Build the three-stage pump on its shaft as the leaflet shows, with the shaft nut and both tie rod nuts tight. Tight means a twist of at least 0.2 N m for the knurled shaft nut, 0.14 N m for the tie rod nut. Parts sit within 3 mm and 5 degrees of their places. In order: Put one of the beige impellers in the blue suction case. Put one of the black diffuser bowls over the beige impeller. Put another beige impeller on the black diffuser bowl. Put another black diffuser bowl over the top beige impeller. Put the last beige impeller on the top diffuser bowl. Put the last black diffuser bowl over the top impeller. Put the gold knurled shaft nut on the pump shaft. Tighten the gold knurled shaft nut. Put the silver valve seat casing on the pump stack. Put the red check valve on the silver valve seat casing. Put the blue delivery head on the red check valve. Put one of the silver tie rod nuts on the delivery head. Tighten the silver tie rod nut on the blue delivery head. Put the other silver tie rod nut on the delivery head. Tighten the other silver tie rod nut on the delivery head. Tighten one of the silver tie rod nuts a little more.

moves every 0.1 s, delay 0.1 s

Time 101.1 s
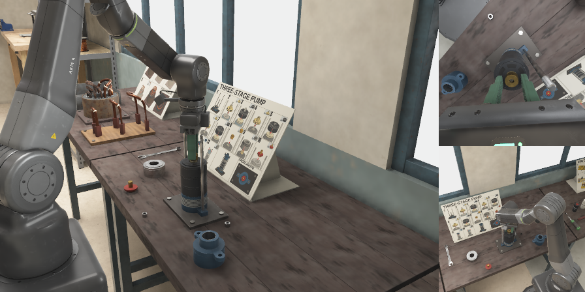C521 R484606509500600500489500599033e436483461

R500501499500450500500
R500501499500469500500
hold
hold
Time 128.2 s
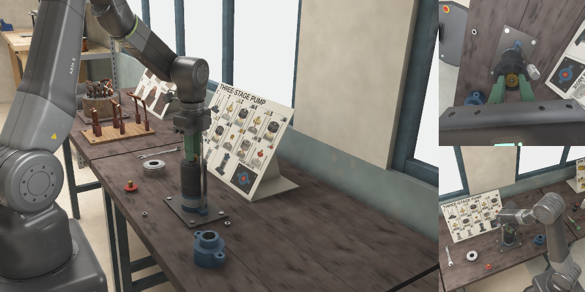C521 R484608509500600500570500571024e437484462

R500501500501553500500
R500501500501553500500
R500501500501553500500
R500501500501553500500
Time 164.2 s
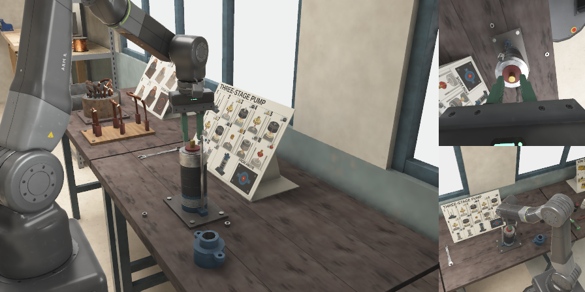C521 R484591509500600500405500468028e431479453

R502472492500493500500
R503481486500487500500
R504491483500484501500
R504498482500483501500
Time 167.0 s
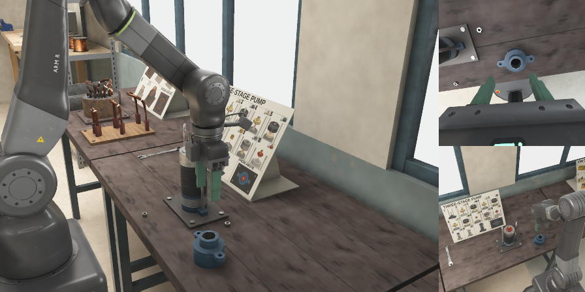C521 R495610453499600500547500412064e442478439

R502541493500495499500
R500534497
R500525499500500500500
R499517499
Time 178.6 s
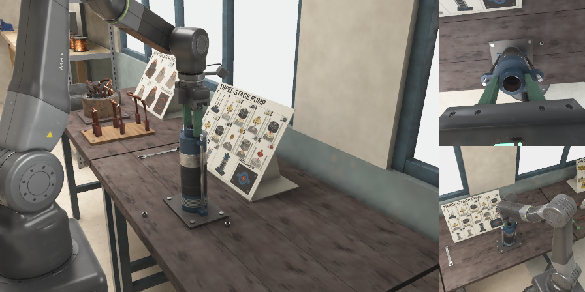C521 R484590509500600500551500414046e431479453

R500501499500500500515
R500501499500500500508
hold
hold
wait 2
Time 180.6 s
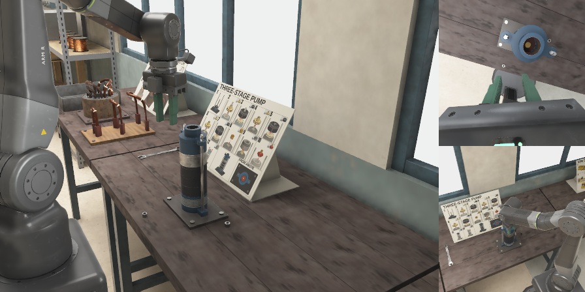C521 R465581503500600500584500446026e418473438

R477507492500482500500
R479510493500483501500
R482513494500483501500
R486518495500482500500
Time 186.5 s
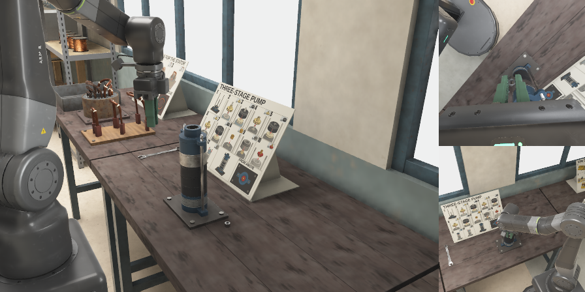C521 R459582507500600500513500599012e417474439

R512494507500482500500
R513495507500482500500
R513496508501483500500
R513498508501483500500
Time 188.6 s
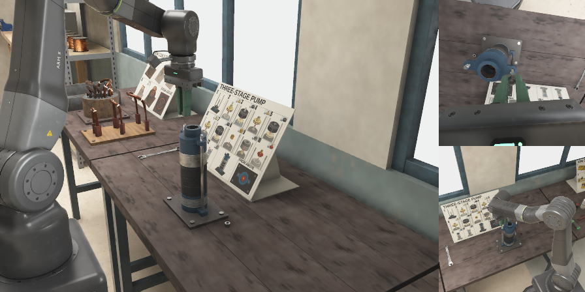C521 R478580520500600500432500573012e427478454

R499509499
R500510498
R500510498
R500508499
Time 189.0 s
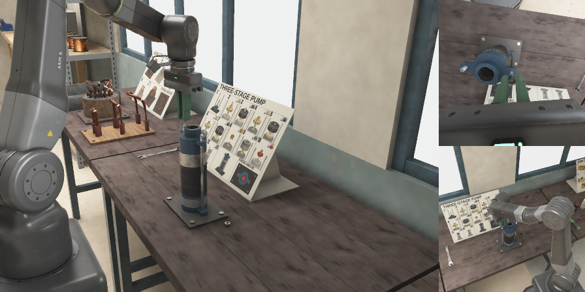C521 R477584520500600500432500573012e428479455

R500506499
R500504499
R500504499
R500504499
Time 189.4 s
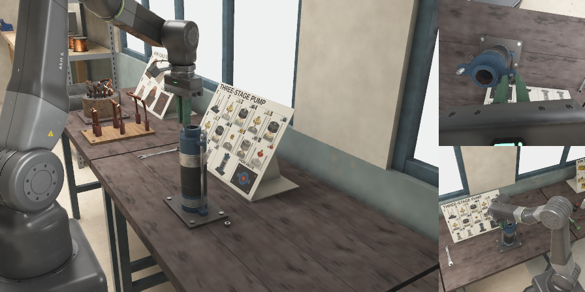C521 R477587520500600500432500573012e429479456

R500504499
R500504498
R500505498
R500505498
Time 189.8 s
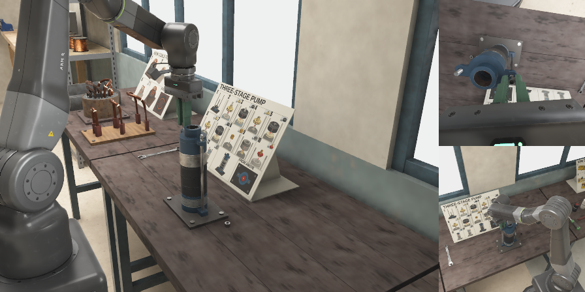C521 R477588520500600500432500573012e429480457

hold
R500502499
hold
hold
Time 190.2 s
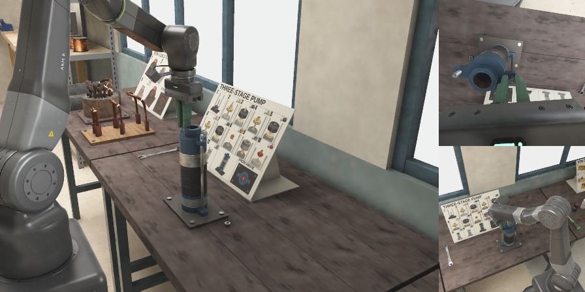C521 R478589520500600500432500573012e429480458

R500501499500523500500
R500501499500546500500
R500501499500553500500
R500501499500553500500
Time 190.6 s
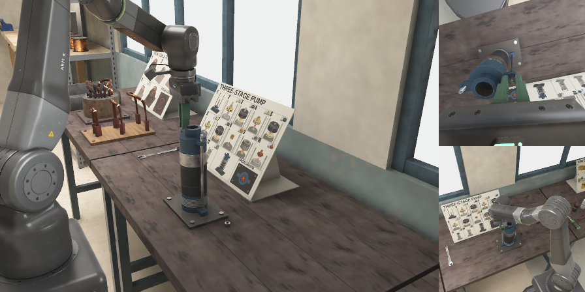C521 R478589520500600500481500598012e429480458

R500502499500553500500
R500502499500553500500
R500502499500553500500
R500502499500553500500
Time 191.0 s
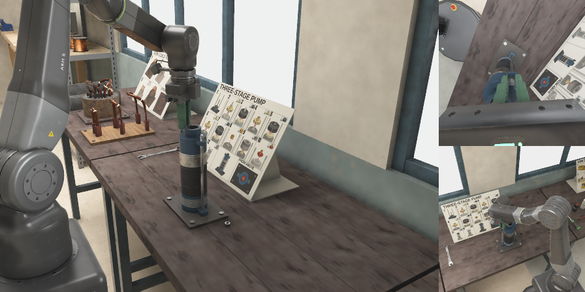C521 R478589520500600500559500581012e429480458

R500501499500553500500
R500501499500554500500
R500501499500554500500
R500502499500553500500
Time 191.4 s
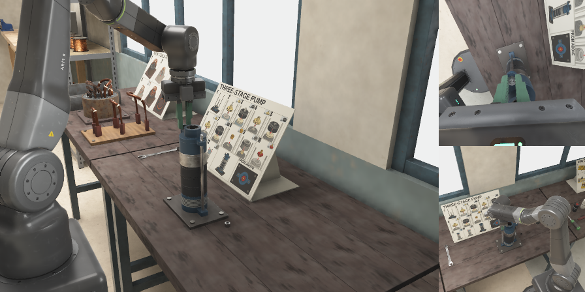C521 R478590520500600500599500512012e429480458

R500501499500553500500
R500501499500553500500
R500501499501553500500
R500501499500554500500
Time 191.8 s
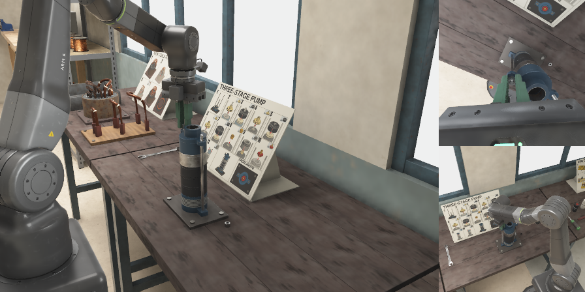C521 R478590520500600500577500436012e429480458

R500501499500554500500
R500502499500553500500
R500502499500553500500
R500502499500553500500
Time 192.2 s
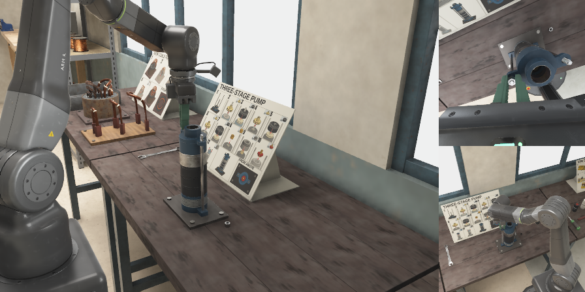C521 R477590520500600500505500400012e429480458

R500502499500553500500
R500502499500554500500
R500502499500554500500
R500502499500553500500
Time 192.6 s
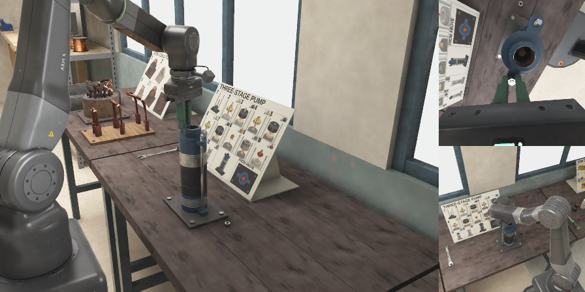C521 R477590520500600500430500429012e430480458

R500502499500553499500
R500502499500553499500
R500502499500553500500
R500502499501550500500
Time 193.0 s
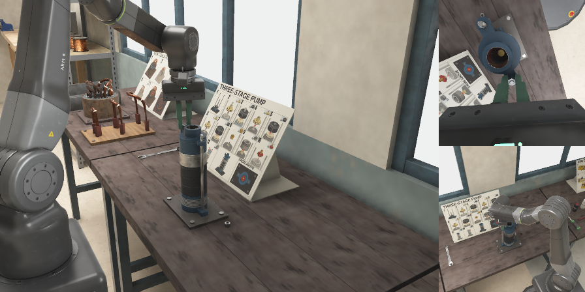C521 R477590520500600500400500503012e429480458

R500502499501531500500
R500502499500510500500
hold
hold
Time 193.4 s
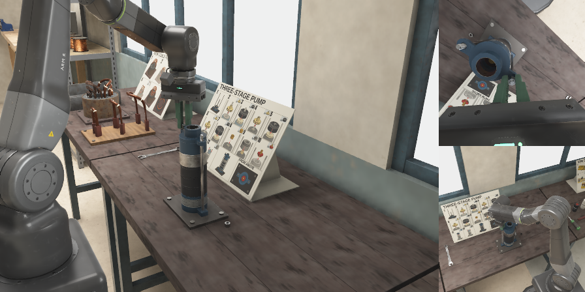C521 R478590520500600500405500530012e429480458

R500502499500500500515
R500502499500500500509
hold
hold
hold
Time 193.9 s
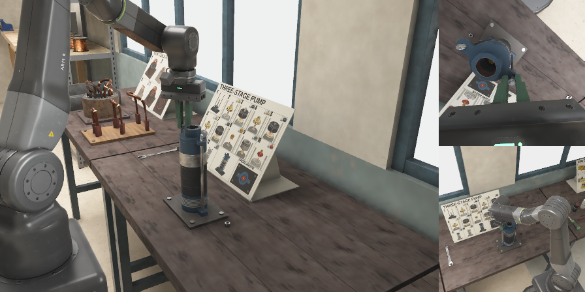C521 R477590520500600500405500530021e429480458

hold
hold
hold
R500500499500477500500
R499500499500455500500
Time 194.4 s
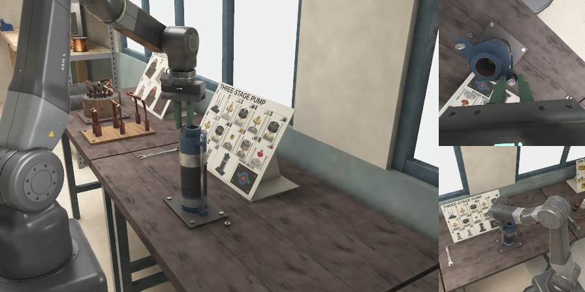C521 R477590520500600499401500516021e429480458

R499501499501448500500
R500501498501448500500
R501500498500448500500
R500500499500448500500
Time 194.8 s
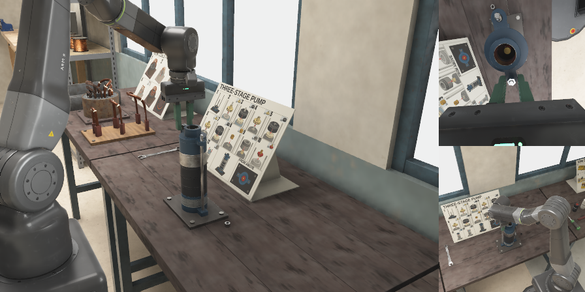C521 R477590520500600500420500440021e429480458

R500501499500448500500
R500501498500448500500
R500500498500448500500
R500500499500448500500
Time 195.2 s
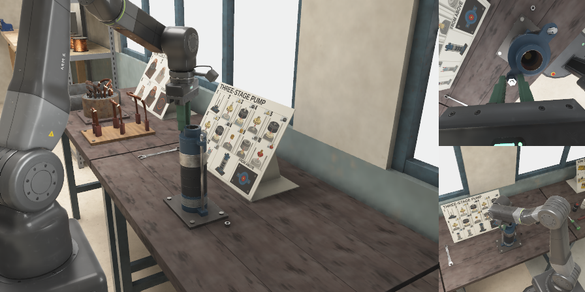C521 R477590520500600500487500401021e429480458

R500500499500447500500
R500500498500447500500
R500500498500448500500
R500501498500448500500
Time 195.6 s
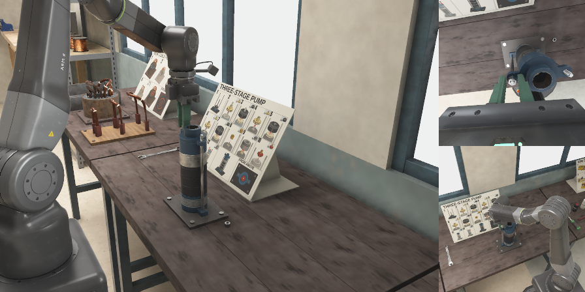C521 R477590520500600500563500422021e429480458

R500501499500448500500
R500501499500448500500
R500500499500448500500
R500500498500448500500
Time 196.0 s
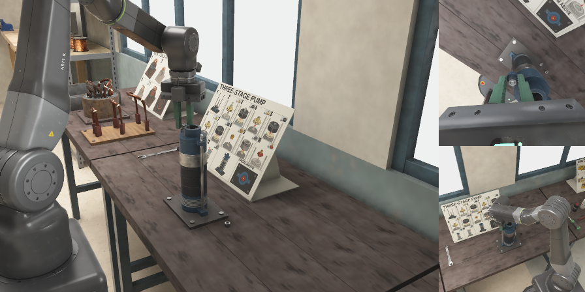C521 R477590520500600500600500491021e429480458

R500500498500448500500
R500501498500448500500
R500501499500448500500
R500500499500448500500
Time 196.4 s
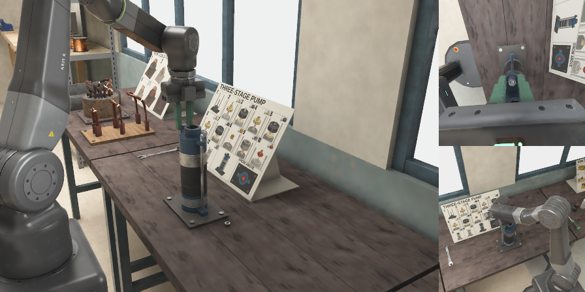C521 R477590520500600500575501566021e429480458

R500500499501447500500
R500500498501447500500
R501501498500448500500
R501501498500452500500
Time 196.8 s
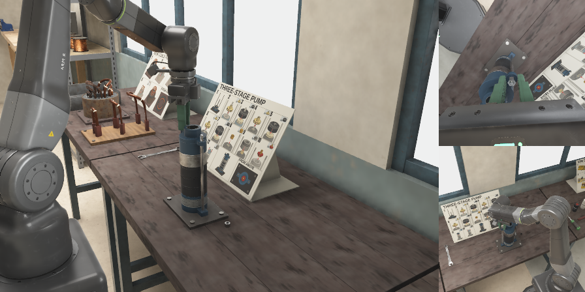C521 R477590520500600500504500600021e429480458

R500501499500470500500
hold
hold
R500500498501500500479
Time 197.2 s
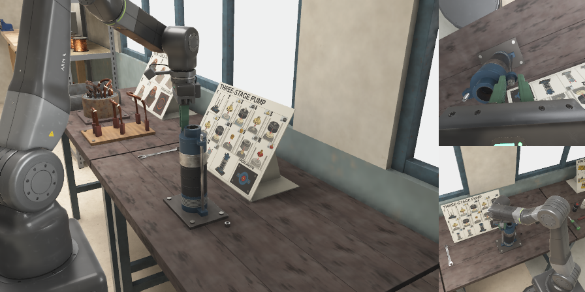C521 R477590520500600499478501598021e430480458

hold
hold
hold
hold
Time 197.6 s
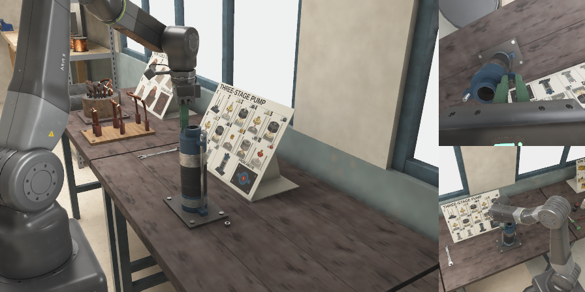C521 R477590520500600500478500598012e429480458

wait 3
R500501499500522500500
R500501499500545500500
R500501499500552500500
R500501499500552500500
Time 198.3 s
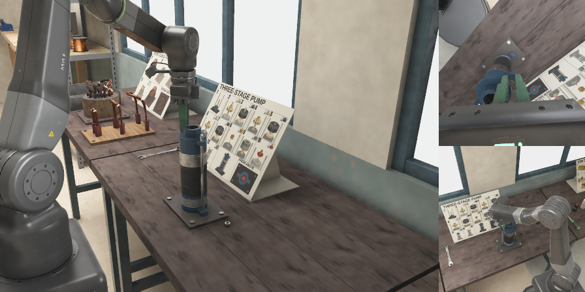C521 R477590520500600500531500595012e429480458

R500501499500552500500
R500501499500552500500
R500501499500552500500
R500501499500552500500
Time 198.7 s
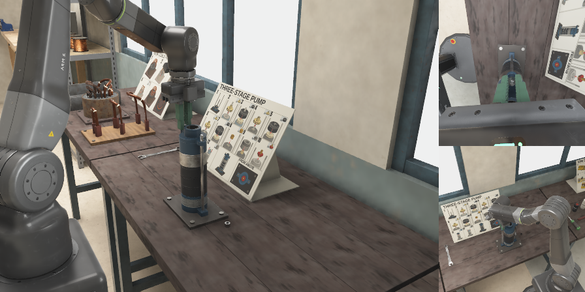C521 R477590520500600500590500544012e429480458

R500500499500552500500
R500500499500552500500
R500501499500552500500
R499501498500553500500
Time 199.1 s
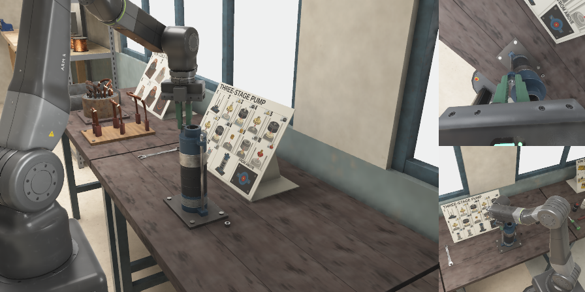C521 R478590520500600500594500465012e429480458

R499500498501553500500
R499500498500552500500
R499501499500552500500
R499501499500552500500
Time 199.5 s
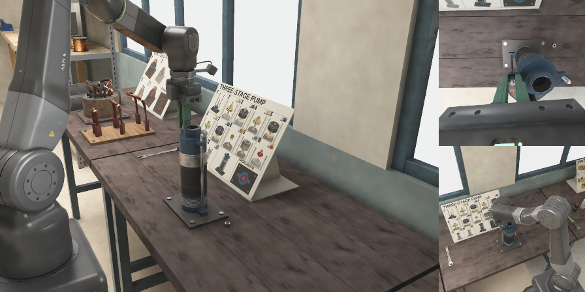C521 R478590520500600500540500408012e429480458

R499500499500552500500
R499500499500552500500
R499500499500552500500
R499500499501552500500
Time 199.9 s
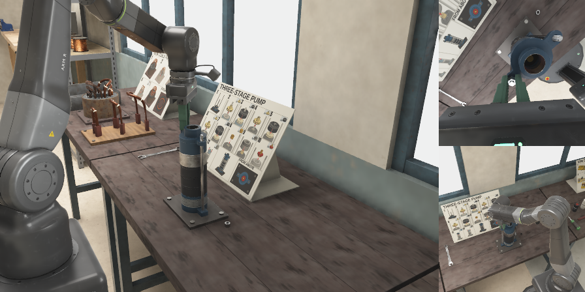C521 R478590520500600500462500408012e430480458

R499501499501552500500
R499501499500552500500
R499501499500553500500
R499501499500553500500
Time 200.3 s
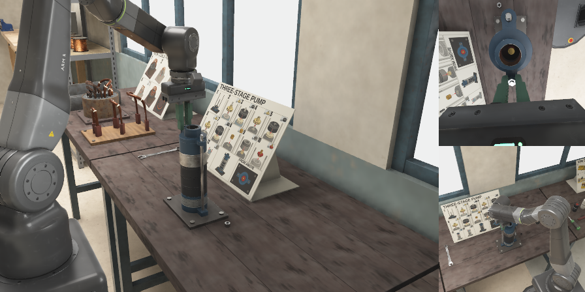C521 R478590520500600500407500464012e429480458

R499501499500552500500
R499501499500548500500
R499501499500530500500
hold
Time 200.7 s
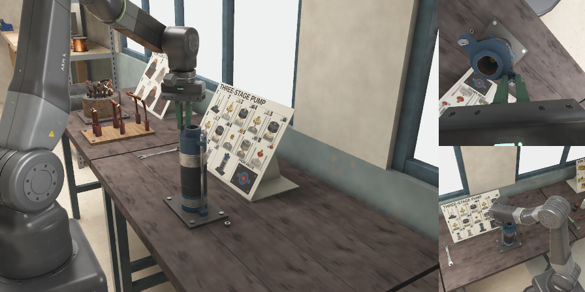C521 R477590520500600500404500529012e429480458

hold
hold
R499500499500500500514
R499500499501500500509
hold
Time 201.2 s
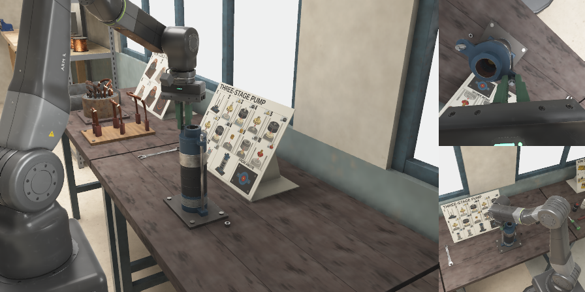C521 R477590520500600500405500530025e429480458

R500501499500499500500
hold
hold
R500500498
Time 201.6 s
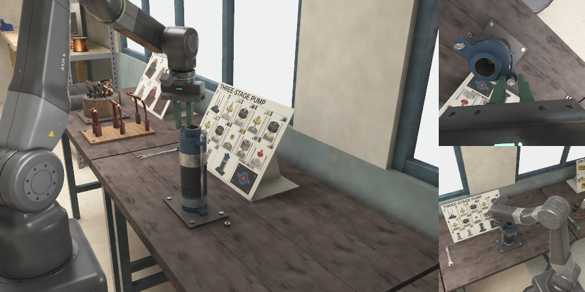C521 R477590520500600500405500530021e429480458

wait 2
R500501499500478500500
R500501499500455500500
R500500498500448500500
R500500498500448500500
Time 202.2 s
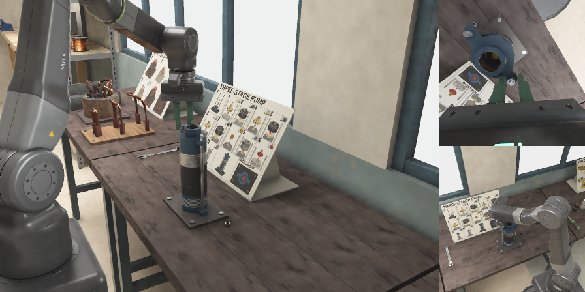C521 R477590520500600500401500486021e429480458

R501500499500448500500
R500501499500448500500
R500501498500448500500
R500500498500448501500
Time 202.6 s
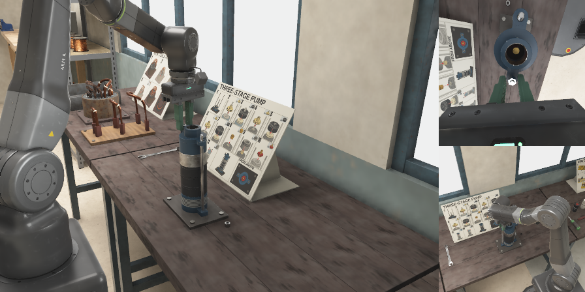C521 R477590520501600500441500419021e429480458

R500500499500448501500
R500501499500448500500
R500501499500447500500
R500500498500447500500
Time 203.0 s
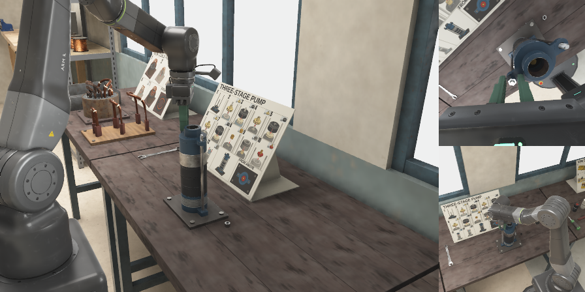C521 R477590520500600500517500402021e429480458

R500500498500448500500
R500500498500448500500
R500500499500448500500
R500500499500448500500
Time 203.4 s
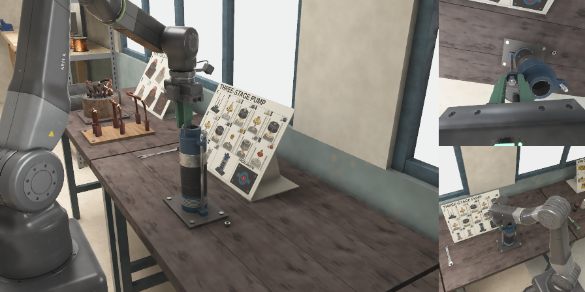C521 R477590520500600500583500445021e429480458

R500501499500448500500
R500501498500448500500
R500501498500448500500
R500500499500448500500
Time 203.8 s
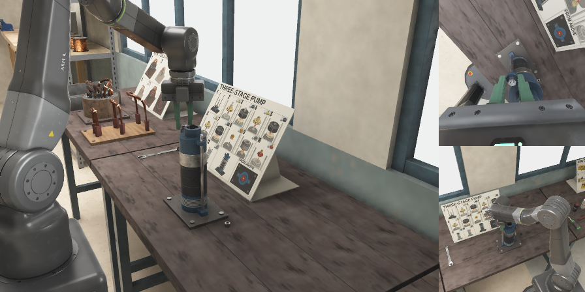C521 R477590520500600500598500521021e429480458

R500500499500448500500
R500501498500448500500
R500501498500448500500
R500500499500447500500
